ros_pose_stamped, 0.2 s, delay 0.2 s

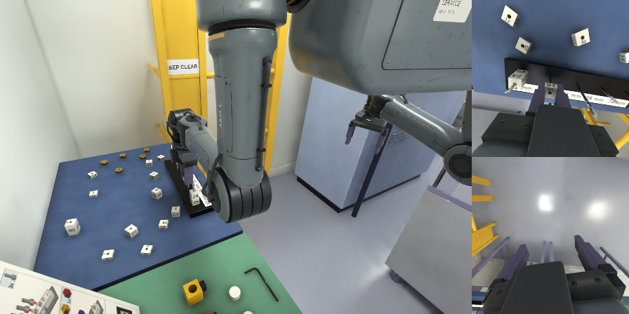R 300 -341 160, 0 0 -100, -87 -50 0, 94. L 353 314 78, 0 0 -100, 98 21 0, 23. Base. Camera -308 348 538, 83 -26 -50, -28 -96 3
right_pose: {position: {x: 0.3001, y: -0.3405, z: 0.1600}, orientation: {x: -0.866, y: 0.500, z: 0.000, w: 0.001}}
right_gripper: {position: 0.0940}
left_pose: {position: {x: 0.3528, y: 0.3143, z: 0.0783}, orientation: {x: -0.630, y: -0.776, z: -0.001, w: 0.000}}
left_gripper: {position: 0.0229}
base: {forward: 0.0000, left: 0.0000, turn_left: 0.000}

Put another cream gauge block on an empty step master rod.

left_pose: {position: {x: 0.3531, y: 0.3141, z: 0.0554}, orientation: {x: -0.630, y: -0.776, z: -0.001, w: 0.000}}
left_gripper: {position: 0.0001}
base: {forward: 0.0000, left: 0.0001, turn_left: 0.000}
